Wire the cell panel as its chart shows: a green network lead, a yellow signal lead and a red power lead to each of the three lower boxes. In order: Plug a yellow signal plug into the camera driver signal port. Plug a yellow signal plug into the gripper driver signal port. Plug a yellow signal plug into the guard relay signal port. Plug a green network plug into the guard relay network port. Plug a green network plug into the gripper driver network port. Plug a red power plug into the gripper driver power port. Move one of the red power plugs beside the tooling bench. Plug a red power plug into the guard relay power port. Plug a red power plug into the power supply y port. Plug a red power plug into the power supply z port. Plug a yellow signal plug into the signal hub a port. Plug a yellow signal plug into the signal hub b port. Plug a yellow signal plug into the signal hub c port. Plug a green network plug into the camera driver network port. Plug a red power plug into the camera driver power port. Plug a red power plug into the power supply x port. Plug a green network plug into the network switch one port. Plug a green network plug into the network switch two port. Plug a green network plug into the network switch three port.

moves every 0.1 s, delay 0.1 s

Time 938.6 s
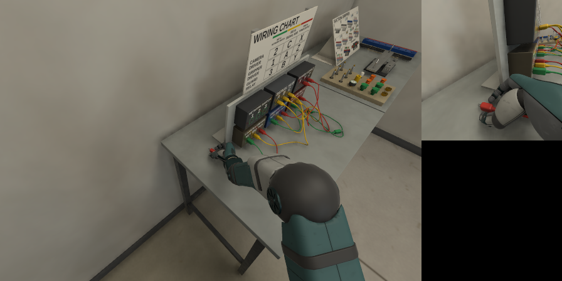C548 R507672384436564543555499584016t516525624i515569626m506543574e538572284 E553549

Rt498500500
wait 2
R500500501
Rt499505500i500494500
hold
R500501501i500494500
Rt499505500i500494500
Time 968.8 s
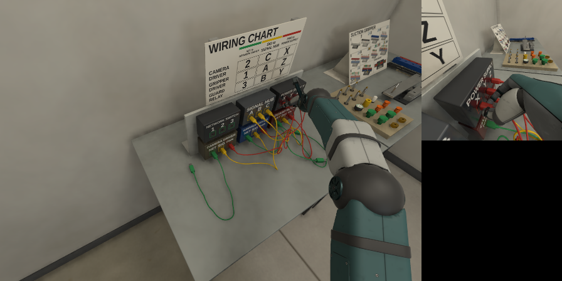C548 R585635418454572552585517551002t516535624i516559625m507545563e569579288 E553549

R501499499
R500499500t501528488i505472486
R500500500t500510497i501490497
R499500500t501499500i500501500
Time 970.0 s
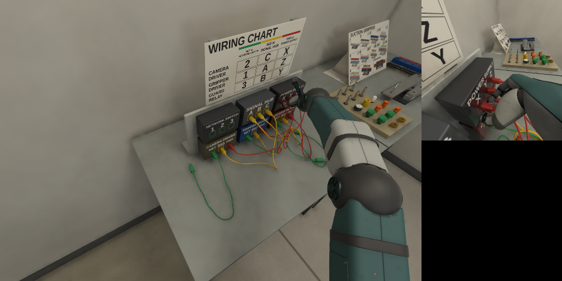C548 R584635418454572552584517551016t515525624i515568625m507543570e568579288 E553549

R512483485499501499500m500501502
R515478479499501498500
R517479470497499497500
R515483464494497495500m500500501
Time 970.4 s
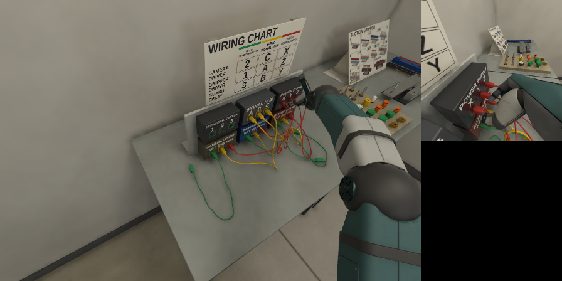C548 R589629413456573552585516550016t515525624i515569626m506544573e569572283 E553549

R511488463490494493500
R508492465488491492500
R506495469487489492500
R504496472487488492500
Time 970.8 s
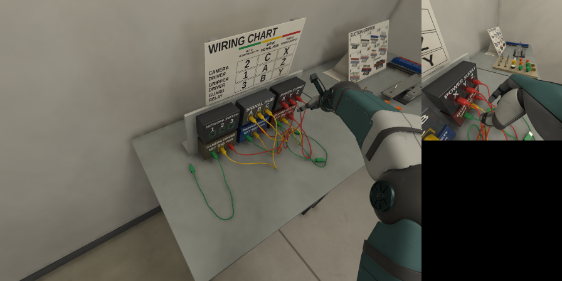C548 R594624398459582540583514554016t515525624i515569626m506543574e570560274 E553549

R504497476488488493500
R503497480489487493500
R503499484489487493500
R503500486490486493500
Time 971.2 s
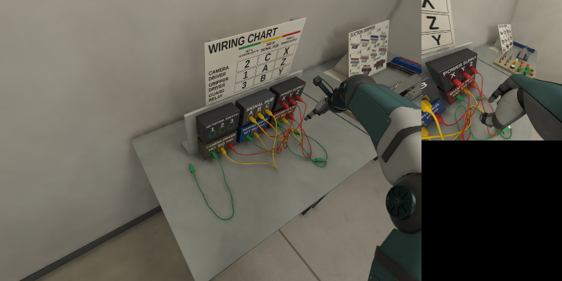C548 R596623386464591519574515565016t515525624i515569626m506543574e571557271 E553549

R502503488490486494500
R501504489491485494500
R501504491492485494500
R502503492492485494500
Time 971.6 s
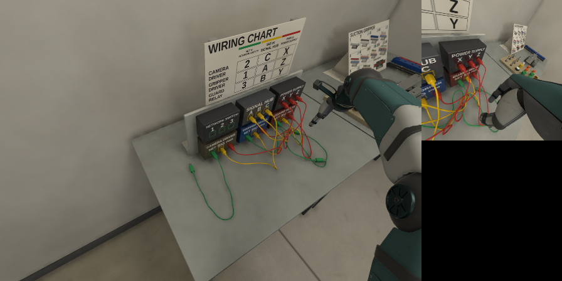C548 R597624380471596499561519577016t515525624i515569626m506543574e571558272 E553549

R502503492492485495500
R502504493492485495500
R501505492493484495500
R501505492493484495500
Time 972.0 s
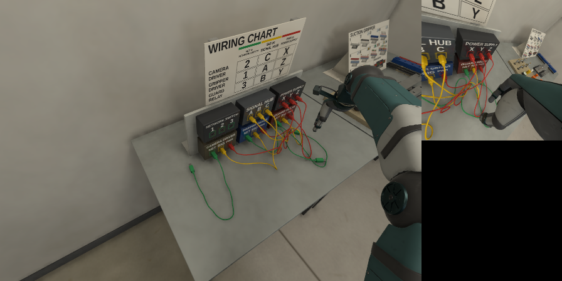C548 R598625376481597483545524586016t515525624i515569626m506543574e572560274 E553549

R501506491493484496500
R501506493493484496500
R501506493493484496500
R500505493494484497500
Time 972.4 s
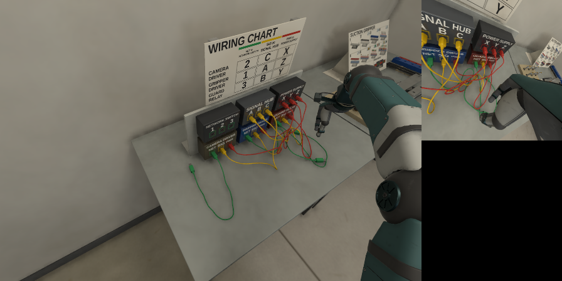C548 R599628372493595471526530592016t515525624i515569626m506543574e573563276 E553549

R500505493494484497500
R500506493494483497500
R500506493494483497500
R500505493494484498500
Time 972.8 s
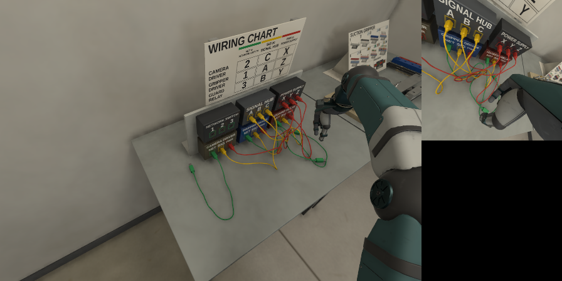C548 R600630369506592462505538593016t515525624i515569626m506543574e573565277 E553549

R499505492494484498500
R499506492494483498500
R499505493494483498500
R500505493494483499500
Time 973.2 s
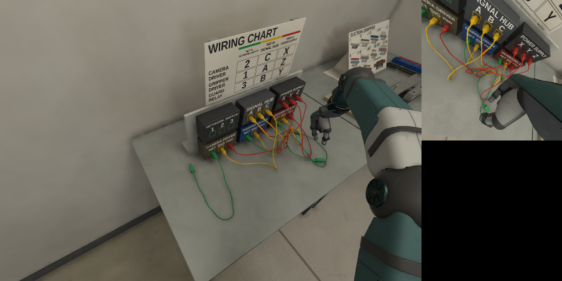C548 R600632366519589458485545588016t515525624i515569626m506543574e573566279 E553549

R500505493495483499500
R500505492495483499500
R500505491495483499500
R500506491495483500500
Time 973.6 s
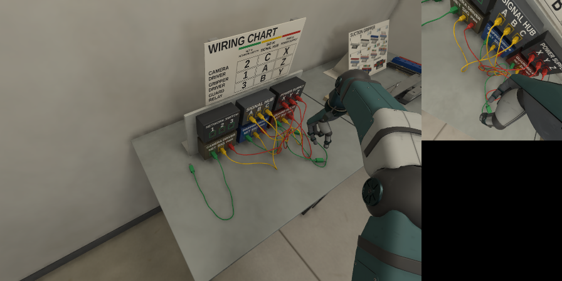C548 R600634363531585457465552578016t515525624i515569626m506543574e573567280 E553549

R500506492495483500500
R500505492496483500500
R500505492496483500500
R499504493496483500500
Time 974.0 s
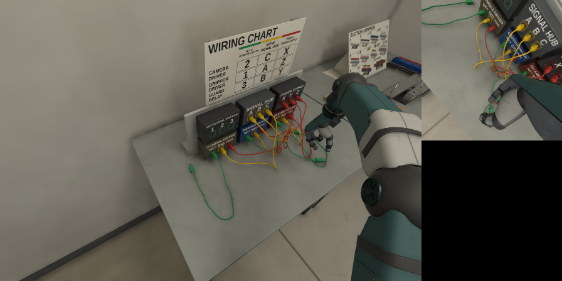C548 R601636360542582461447557563016t515525624i515569626m506543574e573567279 E553549

R499505494496485501500
R499504495496487501500
R499503496497490501500
R499502498499493500500
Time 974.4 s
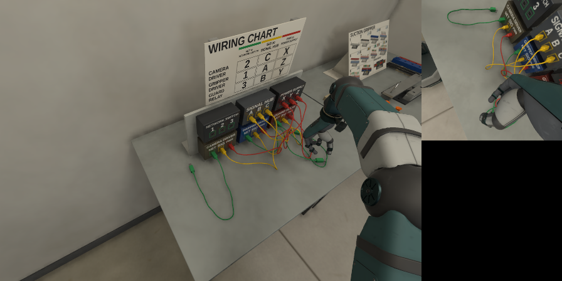C548 R601638357550580467435560546016t515525624i515569626m506543574e572567279 E553549

R500501499499496500500
hold
R500500500500500500500
R500500500
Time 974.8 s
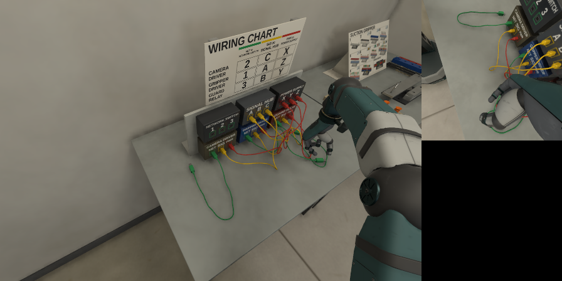C548 R601639357552580469431560540016t515525624i515569626m506543574e572567280 E553549

hold
hold
hold
R499500499
B501500499
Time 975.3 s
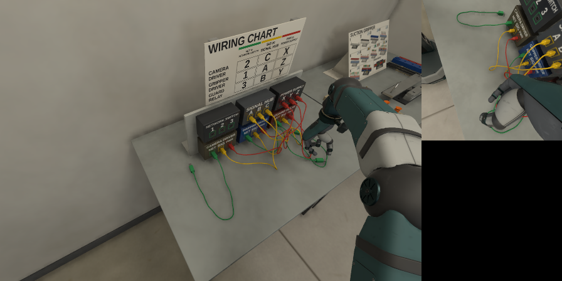C548 R601639357552580469431560541016t515525624i515569626m506543574e572567280 E553549

R498500499
R498500499 B502500498
R496499498 B503500497
R495499498 B505500497
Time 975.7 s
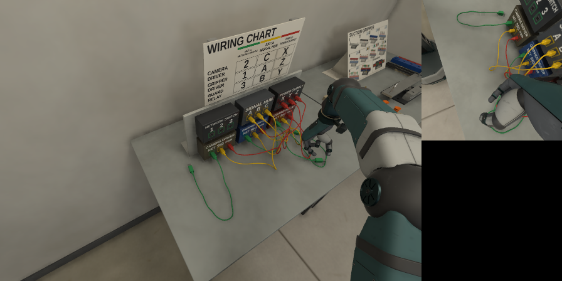C548 R600639356552580469431560541016t515525624i515569626m506543574e571566279 E553549

R494500498500499500500 B505500496
R493501498 B506500496
R491500497 B506500495
R490499497500499500500 B507500495
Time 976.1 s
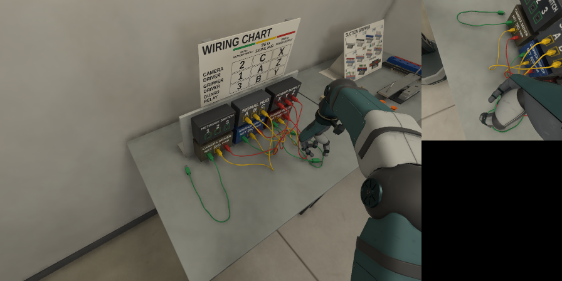C548 R597639356552580470431560540016t515525624i515569626m506543574e570565278 E553549

R489500496 B508500494
R488500496500499500500 B509500494
R487500496 B509500493
R485499496500499500500 B510500493
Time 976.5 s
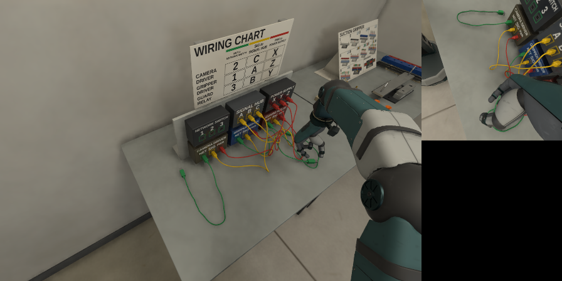C548 R592639354552580470430560539016t515525624i515569626m506543574e567562276 E553549

R484500495500499500500 B511500493
R484500495500498500500 B512500492
R483500495 B512500491
R482500494500499500500 B513500491
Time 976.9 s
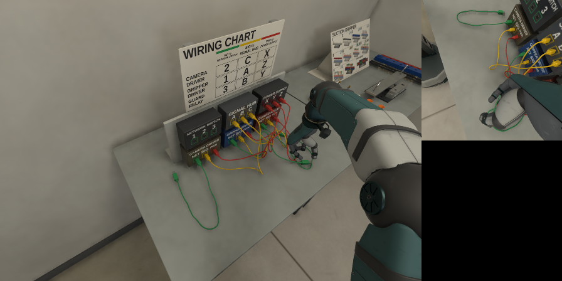C548 R585639352553580472430560538016t515525624i515569626m506543574e564559274 E553549

R481500494500498500500 B513500491
R480500495 B514500490
R479500494499498500500 B514500489
R478499493 B515500489
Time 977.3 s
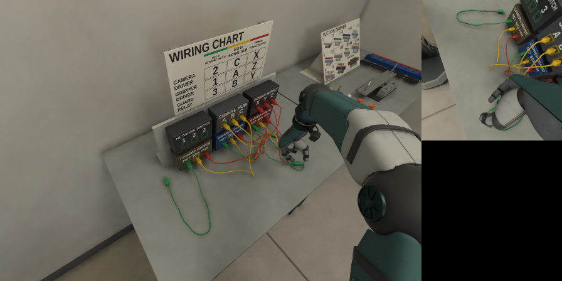C548 R577639350554580473429560536016t515525624i515569626m506543574e561556272 E553549

R478500492500498500500 B515500489
R476500492500498500500 B516500489
R476499492500498500500 B516500489
R475500492500498500500 B517500488
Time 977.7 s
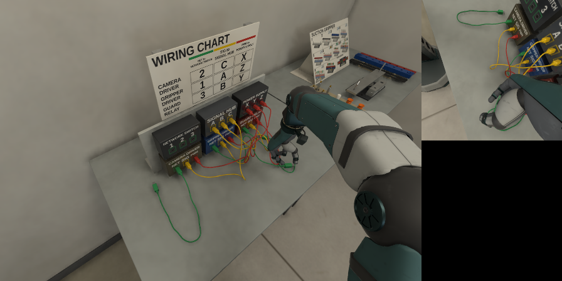C548 R568639347554580474428560534016t515525624i515569626m506543574e557554269 E553549

R475500491500498500500 B517500488
R475500491500498500500 B517500488
R475500491500497500500 B517500487
R474500490 B518500487
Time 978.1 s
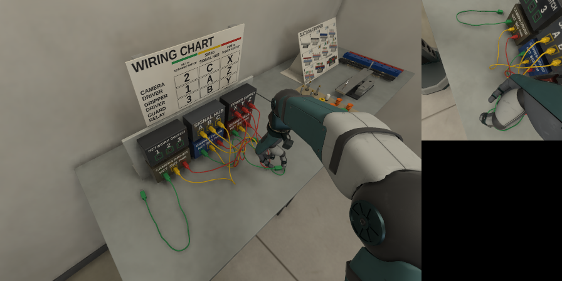C548 R557639343555580476427560532016t515525624i515569626m506543574e552551266 E553549

R474500490500498500500 B518500487
R474500490500497500500 B518500487
R473499489500497500500 B518500487
R473499489500498500500 B519500487
